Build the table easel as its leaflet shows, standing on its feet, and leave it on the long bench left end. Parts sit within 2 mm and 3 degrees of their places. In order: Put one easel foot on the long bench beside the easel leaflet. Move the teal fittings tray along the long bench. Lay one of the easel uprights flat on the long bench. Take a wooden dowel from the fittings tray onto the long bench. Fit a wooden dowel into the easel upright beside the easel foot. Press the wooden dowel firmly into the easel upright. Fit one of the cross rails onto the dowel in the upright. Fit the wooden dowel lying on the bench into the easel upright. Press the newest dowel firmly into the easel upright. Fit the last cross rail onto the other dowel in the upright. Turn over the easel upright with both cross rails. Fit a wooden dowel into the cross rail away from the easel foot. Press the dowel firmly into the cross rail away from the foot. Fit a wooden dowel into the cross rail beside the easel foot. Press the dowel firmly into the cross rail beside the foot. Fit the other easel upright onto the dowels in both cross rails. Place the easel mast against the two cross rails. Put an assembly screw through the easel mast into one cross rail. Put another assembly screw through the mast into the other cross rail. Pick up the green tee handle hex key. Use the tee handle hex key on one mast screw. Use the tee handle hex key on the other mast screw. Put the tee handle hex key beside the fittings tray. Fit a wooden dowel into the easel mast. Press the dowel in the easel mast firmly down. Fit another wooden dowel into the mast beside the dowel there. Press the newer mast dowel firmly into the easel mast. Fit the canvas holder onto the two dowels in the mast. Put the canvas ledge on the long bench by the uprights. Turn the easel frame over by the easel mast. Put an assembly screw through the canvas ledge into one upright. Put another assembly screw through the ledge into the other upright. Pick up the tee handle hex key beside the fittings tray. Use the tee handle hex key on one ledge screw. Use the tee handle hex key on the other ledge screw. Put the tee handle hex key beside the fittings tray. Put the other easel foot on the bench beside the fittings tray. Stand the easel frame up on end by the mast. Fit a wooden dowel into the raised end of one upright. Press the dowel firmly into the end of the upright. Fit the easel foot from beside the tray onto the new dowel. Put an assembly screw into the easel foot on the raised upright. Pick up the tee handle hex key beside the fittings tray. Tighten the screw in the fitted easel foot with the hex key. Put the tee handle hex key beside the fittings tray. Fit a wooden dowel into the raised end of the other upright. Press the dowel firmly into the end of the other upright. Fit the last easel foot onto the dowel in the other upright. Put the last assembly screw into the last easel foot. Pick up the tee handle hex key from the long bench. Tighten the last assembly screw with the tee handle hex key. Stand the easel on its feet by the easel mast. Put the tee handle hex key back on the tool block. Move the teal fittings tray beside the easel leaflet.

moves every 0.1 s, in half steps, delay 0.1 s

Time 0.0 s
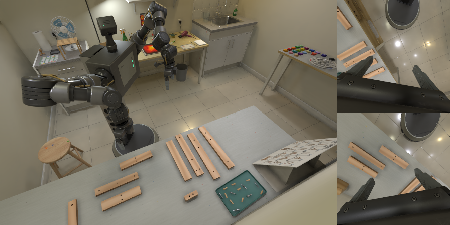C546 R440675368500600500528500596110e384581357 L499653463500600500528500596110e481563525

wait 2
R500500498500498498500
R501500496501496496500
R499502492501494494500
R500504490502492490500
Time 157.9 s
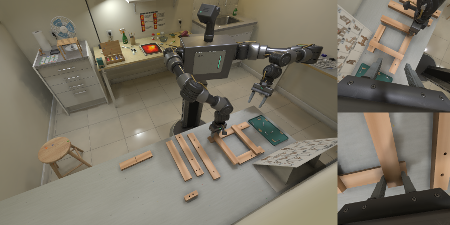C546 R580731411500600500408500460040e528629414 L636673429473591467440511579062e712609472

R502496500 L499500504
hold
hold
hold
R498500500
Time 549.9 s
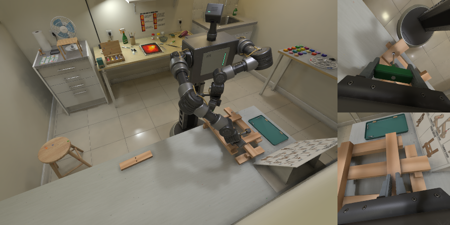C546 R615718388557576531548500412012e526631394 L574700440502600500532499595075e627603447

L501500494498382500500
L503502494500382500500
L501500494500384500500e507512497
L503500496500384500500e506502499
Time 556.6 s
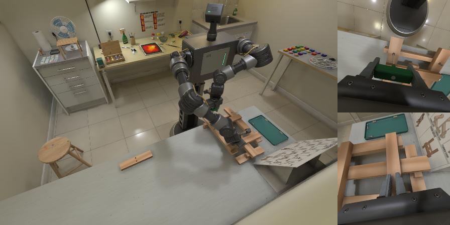C546 R615718388557576530548499412012e526632394 L574702441501600499597499523075e624598448

L500508498500510502500
hold
hold
L500504498500500500500
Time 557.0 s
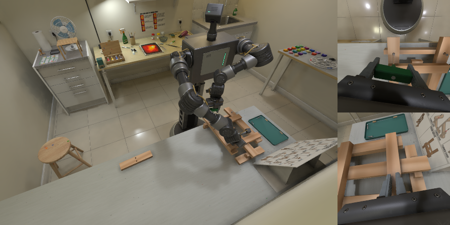C546 R615718388557576530548499412012e526631394 L574702441501600499599499517075e624597448

L500498498500498500500
L500494498500498500500
L500490498500490500500
L500492498500454502500
L498496498500414502500
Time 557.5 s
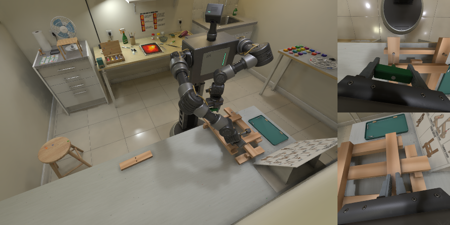C546 R615718388557576531548500412012e526632394 L574701441501600499597499523075e625597448

L499500496500388500500
L499502496500382500500
L499500496500382500500
L501500494500384500500
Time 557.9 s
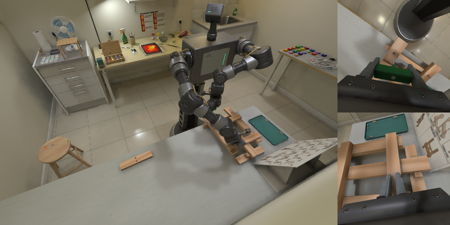C546 R615718388557576531548500412012e526631394 L574701440501600500564499577075e626601447

L501500494500384500500
L503500494498382500500
L503500494498382500500
L503502494500384500500e504506499
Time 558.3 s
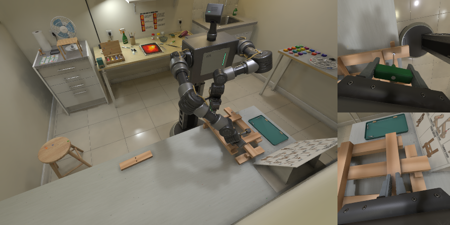C546 R615718388557576531548500412012e526631394 L574701440501600500489500599075e628607446

L503502494500384500500
L503500494500382500500e506502499
L505500497500382500500e508498499
L505500497500382500500
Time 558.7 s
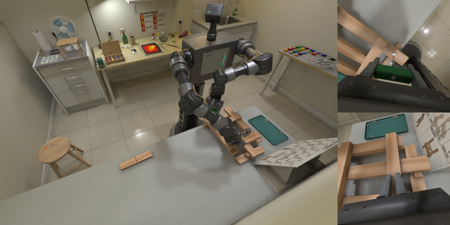C546 R615718388557576531548500412012e526631394 L574701439501600501421500561075e629609445

L506502499500382500500e508500499
L506502499500382502500e512498500
L506500499500380500500
L504500501500382500500e504496501
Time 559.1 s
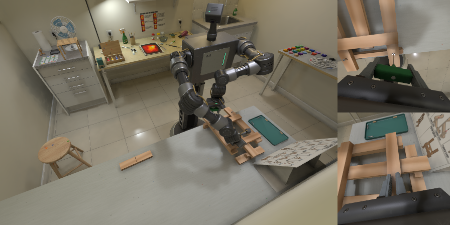C546 R615718388557576531548500412012e526631394 L575701439499600501403500474075e632609445

L504500501500384500500
L504500501500382500500e506502499
L504502503502382502500e504498501
L504502503500382500500
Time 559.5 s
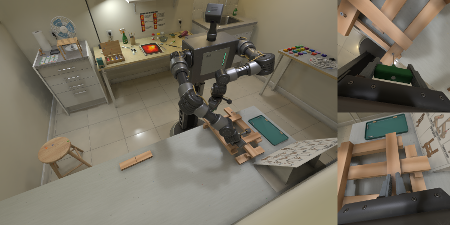C546 R615718388557576531548500412012e526631394 L575701439499600500444499417075e633610445

L502500502500382500500e502496500
L500500502500382500500e500494500
L500498502500382500500
L500500502500390500500e494494501
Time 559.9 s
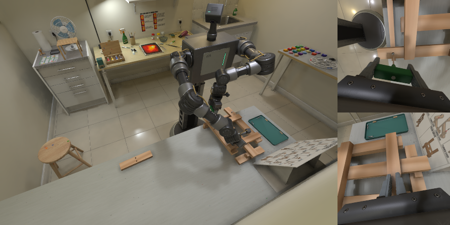C546 R615718388557576531548500412012e526631394 L576701440499600499531499405075e632609445

L500500500500426500500e491486503
hold
hold
L502500498500500502500
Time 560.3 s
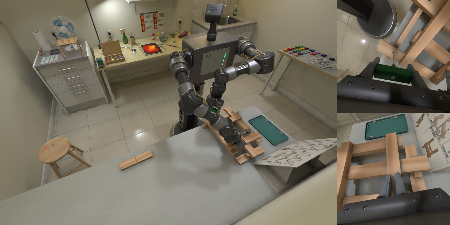C546 R615718388557576531548500412012e526631394 L575701441500600498568499426075e631608445

hold
hold
L500504500
L500506500502500500500
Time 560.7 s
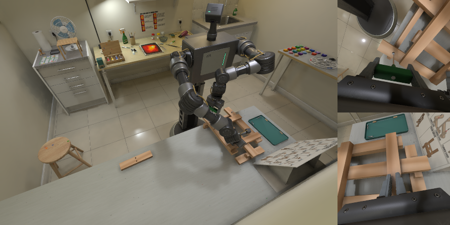C546 R615718388557576531548500412012e526631394 L575701441499600498568499426075e632608445

L500506498
L502506498
L502508498
L502510498500506500500
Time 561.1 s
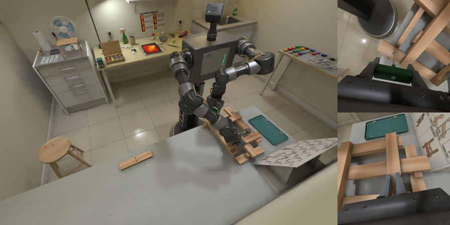C546 R615718388557576531548500412012e526631394 L575702441499600499568500427075e632609445

L503506496500544500500
L503504496500586500500e491478505
L503504494500614500500
L503504494500622498500
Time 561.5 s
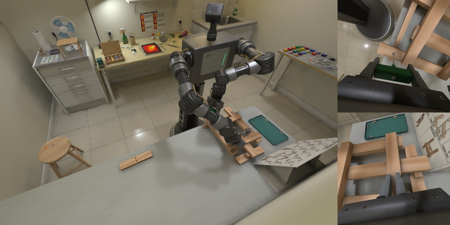C546 R615718388557576531548500412012e526631394 L575702440499600499537500407075e631606446

L501506494500622498500
L501506494500622500500e481474507
L501508494500622500500
L499508494498622500500e485488503
